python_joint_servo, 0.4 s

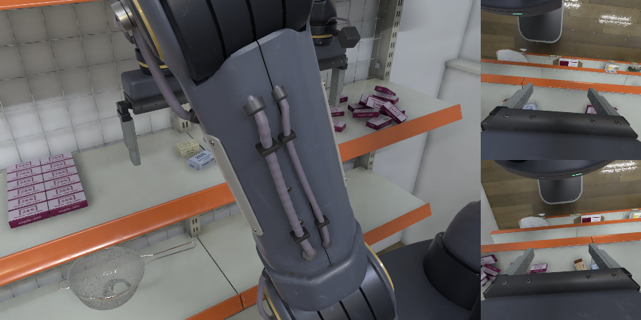R joints -34 21 7 92 -18 81 46, 376 -22 1130, 0 0 -100, 0 100 0, 110. L joints -9 1 0 101 -20 82 13, 370 249 1130, 0 0 -100, 0 100 0, 110. Torso joints 530. Camera -144 422 1422, 74 -42 -52, -50 -86 -2
right.servo_j([-0.592, 0.369, 0.131, 1.601, -0.311, 1.420, 0.806])
right.gripper.move(0.110)
left.servo_j([-0.166, 0.021, -0.008, 1.762, -0.349, 1.425, 0.220])
left.gripper.move(0.110)
torso.move(0.530)

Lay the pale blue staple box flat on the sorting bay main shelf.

right.servo_j([-0.566, 0.305, 0.123, 1.664, -0.308, 1.413, 0.775])
left.servo_j([-0.187, 0.043, 0.010, 1.802, -0.375, 1.331, 0.318])
left.gripper.move(0.076)
